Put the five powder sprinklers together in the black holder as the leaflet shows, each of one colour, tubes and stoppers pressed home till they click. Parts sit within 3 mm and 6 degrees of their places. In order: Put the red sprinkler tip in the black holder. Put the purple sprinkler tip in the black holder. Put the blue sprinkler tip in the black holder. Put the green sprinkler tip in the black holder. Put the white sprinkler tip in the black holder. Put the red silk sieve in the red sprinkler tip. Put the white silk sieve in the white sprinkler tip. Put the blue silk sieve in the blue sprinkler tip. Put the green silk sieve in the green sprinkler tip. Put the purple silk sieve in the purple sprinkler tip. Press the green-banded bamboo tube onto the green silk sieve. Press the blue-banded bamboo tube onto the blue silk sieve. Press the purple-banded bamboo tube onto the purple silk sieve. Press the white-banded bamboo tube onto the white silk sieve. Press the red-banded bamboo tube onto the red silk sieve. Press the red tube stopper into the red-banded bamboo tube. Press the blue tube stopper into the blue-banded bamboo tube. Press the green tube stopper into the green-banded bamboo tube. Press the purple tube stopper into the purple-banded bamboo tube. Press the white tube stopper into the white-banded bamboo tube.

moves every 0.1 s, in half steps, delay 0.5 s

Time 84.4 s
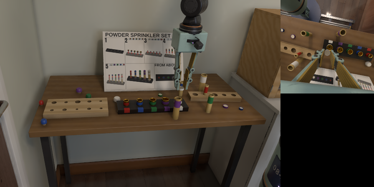C530 R553618481501600502402501481026e609436445

hold
hold
R500502500
R501504502
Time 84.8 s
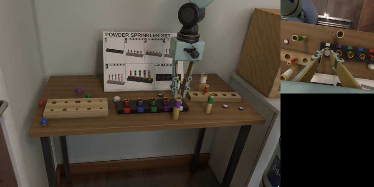C530 R551624479500600500401500483026e604439448

R501506502
R501506502
R500506500
R500506500
R500506500500500500514
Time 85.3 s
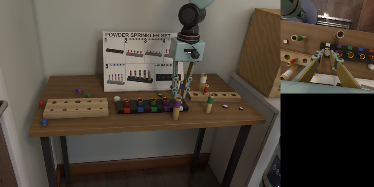C530 R552625479500600500401500483026e604439448

R500504500500500500513
hold
hold
hold
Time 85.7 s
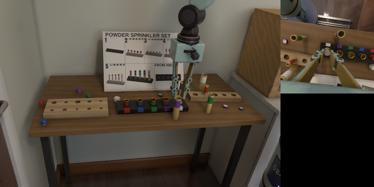C530 R552626479500600500401500483026e603440449

hold
R507488500500500500494
R517476502
R544476504
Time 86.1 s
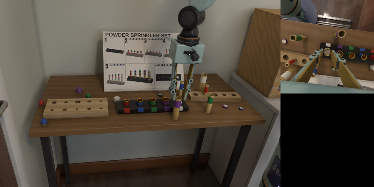C530 R552627479500600500401500483040e602440449

R565490508
R578500510
R575506510
R556518509
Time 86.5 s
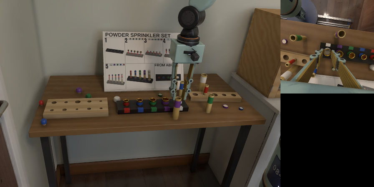C530 R553625479500600500401500483034e605439448

R533528504
R513522502
R503508501
hold
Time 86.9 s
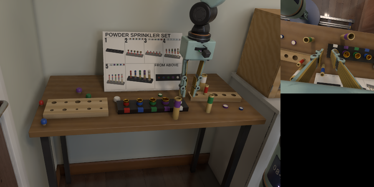C530 R566624481499600500401499483034e614435449

hold
B499500500
B493500500
B482500500
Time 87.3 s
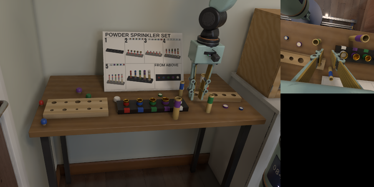C530 R572628482499600500401499483034e613436452

B468500500
B456500500
B447500500
B441500500
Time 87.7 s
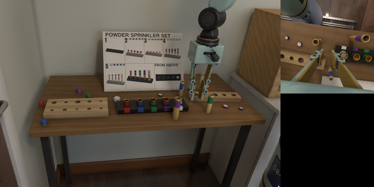C530 R572628482500600500401500483034e614437452

B439499500
B439499500
B443500500
B451501500
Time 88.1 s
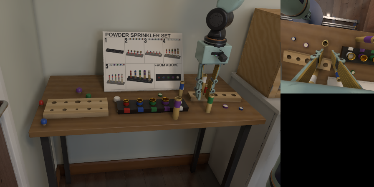C530 R586628484500600500401500483034e630437454

B461500500
B472499500
B485500500
hold
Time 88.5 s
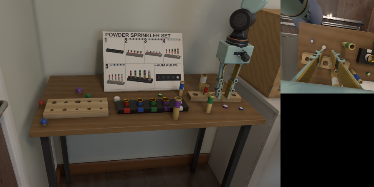C530 R611628489500600500401500483034e655437459

hold
hold
hold
hold
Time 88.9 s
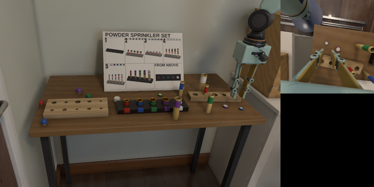C530 R626628492499600500401499483034e668436461

R503506482
R507514464
R510518453
R509518456
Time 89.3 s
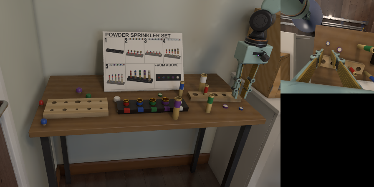C530 R626627491500600500401500483034e667436461

R506512471
R501510490
hold
hold
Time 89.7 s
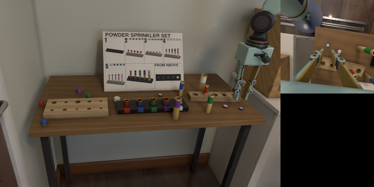C530 R627629487500600501401500483034e665437459

hold
R500500500
hold
R502508499
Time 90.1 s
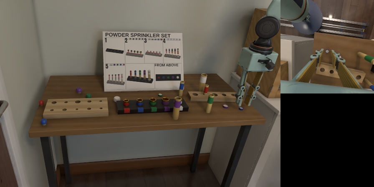C530 R628632482500600501401500483034e663437458

R502520499
R500528500
R500526500
R502516499
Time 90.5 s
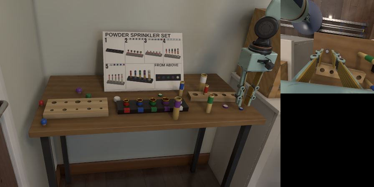C530 R628632482500600500401500483034e663437459

R500506500
hold
R500500500500500500466
hold
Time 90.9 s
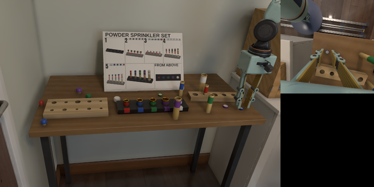C530 R628636482500600500401500483034e659440462

hold
hold
hold
hold
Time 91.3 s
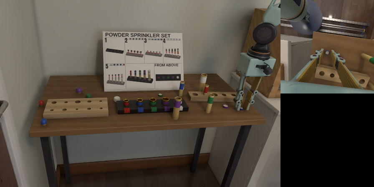C530 R628638482500600500401500483034e658441462

hold
hold
R500480500
R500456500
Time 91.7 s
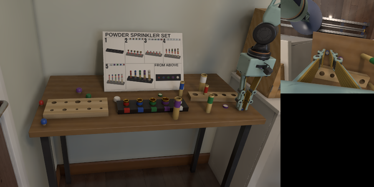C530 R628638482500600500401500483017e658441462

R500424500
R498408501
R497396499
R490404499
R469426499
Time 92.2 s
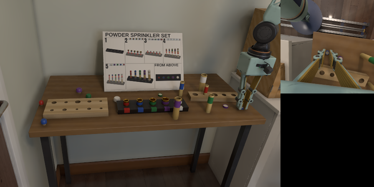C530 R628633482500600500401500483017e662438459

R447452496
R418482494
R400502491
R389514493
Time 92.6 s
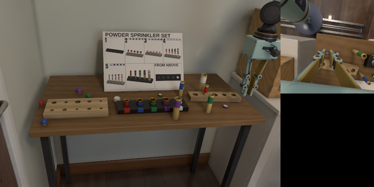C530 R628613482499600501401499483017e680429447

R388516491
R388516491
R386516490
R387514489
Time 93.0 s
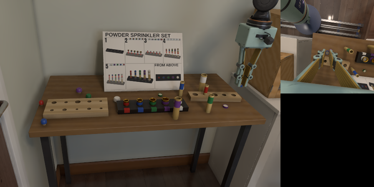C530 R613607481501600501401502483017e675430445

R387514489
R387516492
R387518492
R388518491
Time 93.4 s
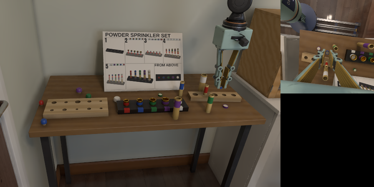C530 R590610479502600501401502483017e659437447

R387516492
R387514492
R386514490
R387516489
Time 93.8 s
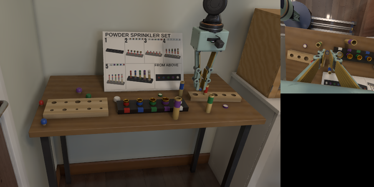C530 R567613477502600500401502483017e643445448

R386516490
R387516492
R391516492
R400518491
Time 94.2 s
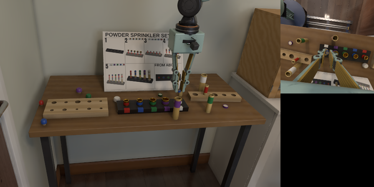C530 R541616474502600500401502483017e628455448

R413518493
R440524496
R467532498
R487528498
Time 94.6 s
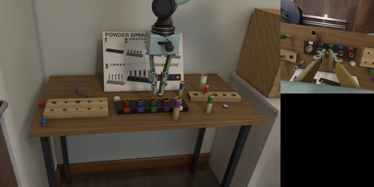C530 R521618473502600500401502483017e613468448

R496516500
R500506500
hold
hold
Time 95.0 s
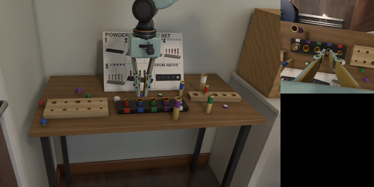C530 R508623472502600500401502483017e604477448

hold
hold
hold
R497502499
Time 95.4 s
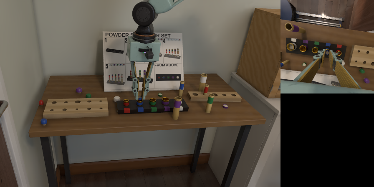C530 R507625472500600500401500483017e604477448

hold
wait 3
R502504499
R502508499
R500510500
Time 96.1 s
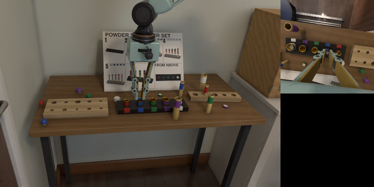C530 R507625471500600500401500483017e604478448

R500508500500500500515
R500504500500500500513
hold
R500500500
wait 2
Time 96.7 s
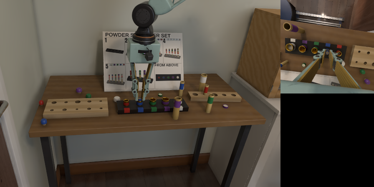C530 R507627471500600500401500483017e603478448

hold
hold
hold
hold
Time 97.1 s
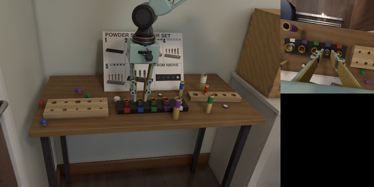C530 R507627471500600500401500483033e603478448

R502482503
R507468508500500500506
R519466521
R530482536
R544502556
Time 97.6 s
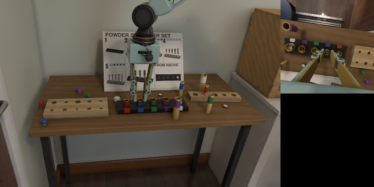C530 R507627471500600500401500483031e603478448

R555516567
R560528576
R561528578
R563528577
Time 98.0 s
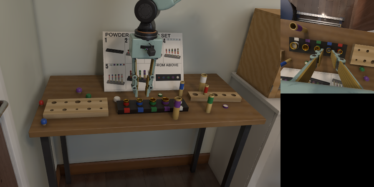C530 R511622475500600501401500483037e607474449

R560526572
R548520558
R534514543
R517510520
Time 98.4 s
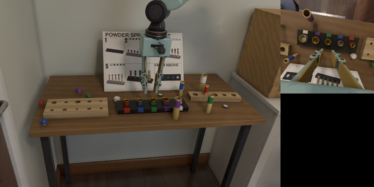C530 R523626490499600500401499483037e613472459

R507510508
hold
hold
hold
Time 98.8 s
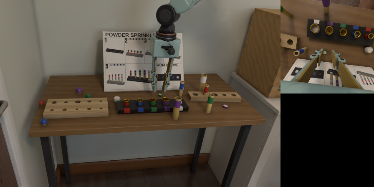C530 R533631503499600499401499483037e616471466

hold
R500514500
R500526500
R501530502
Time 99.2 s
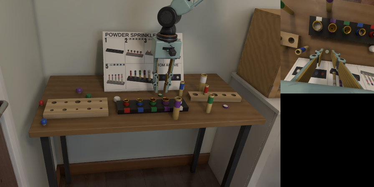C530 R534632504500600500401500483036e616472467

R501520502
R500512500
hold
hold
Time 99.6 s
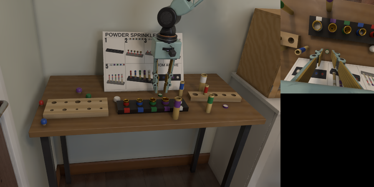C530 R534635504500600500401500483037e615473467

R500498500501500502463
hold
R500500500
hold
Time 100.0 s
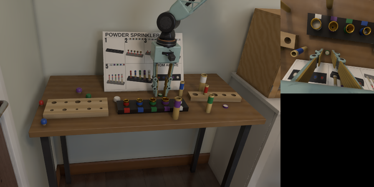C530 R534638504500600500401500483036e614474468

hold
hold
hold
hold
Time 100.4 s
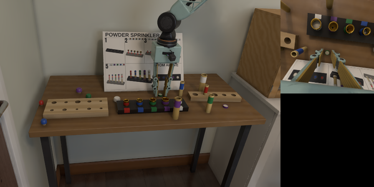C530 R534637504499600501401499483023e614474468

R499484498
R496466493
R491452477
R486452460
R476458438
R468464421
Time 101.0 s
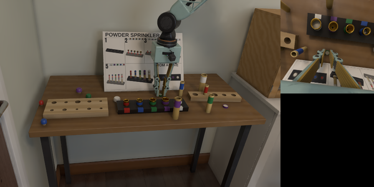C530 R534637504499600501401500483020e614473467

R464472414
R467472415499498498500
R472480428
R480490445
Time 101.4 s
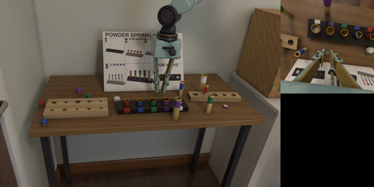C530 R531628498499600501401499483020e617469461

R488508468
R494520482
R497522495
R499512498
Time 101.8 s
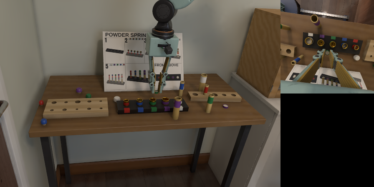C530 R524622480500600502402500482020e615467450

R500504500
R500502500
hold
hold
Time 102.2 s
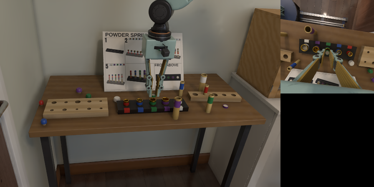C530 R522624474500600501402501482020e613469449

hold
R500504500
R500508500
R500512500
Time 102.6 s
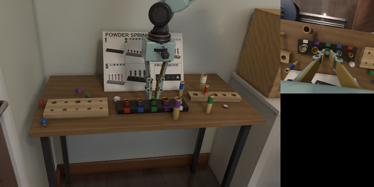C530 R522625474500600501402500482020e613469449

R500510500500500500515
R502506499500500500513
hold
R500500500
hold
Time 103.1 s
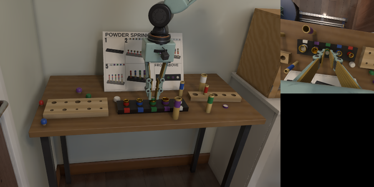C530 R522626474500600501402500482020e612469449

hold
hold
hold
R507486500500500500506
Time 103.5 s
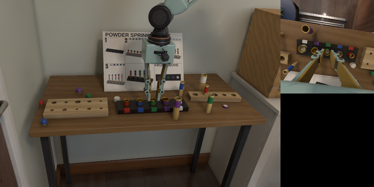C530 R522627474500600501402500482034e612470449

R517472502
R542468505
R568476509
R592478511
R601476511
R607476512
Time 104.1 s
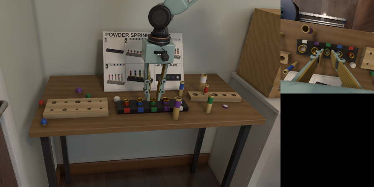C530 R523625474500600501402500482034e614468449

R607476512
R608476514
R608478514
R608480514
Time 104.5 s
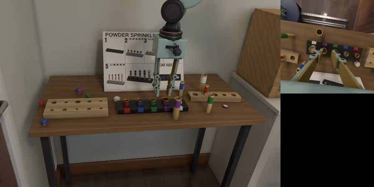C530 R538620476499600501402499482040e626457449

R609478516
R606478515
R606478515
R605480513
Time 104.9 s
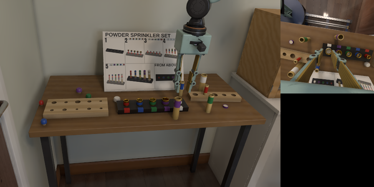C530 R563615479498600501402498482040e642446449

R605482513
R599488512
R588502512
R563528509
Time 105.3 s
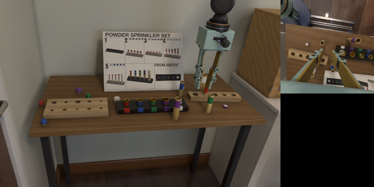C530 R582611482498600501402498482040e658437449

R541556506
R516580504
R504590502
R498580501
